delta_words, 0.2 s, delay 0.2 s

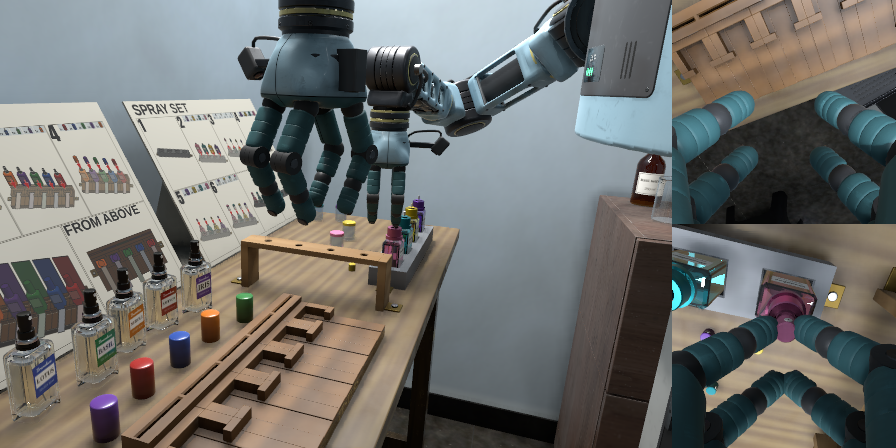R 84 193 762, 1 100 0, -10 0 -100, 6, tips 18 -10 130, 19 12 131, -19 5 130, -19 -6 130. L -18 95 422, 0 100 0, 67 0 74, 32, tips 19 24 131, 19 -24 131, -19 -24 131, -19 24 131. Base. Camera 301, 1 27 96, 100 -4 0

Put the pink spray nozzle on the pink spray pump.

R down 6 tipaway 0 close 6t500513494i501477488m500481489r500519489 L right 0 tipaway 0 close 1t500500500i500500500m500500500r500499500 B500500500
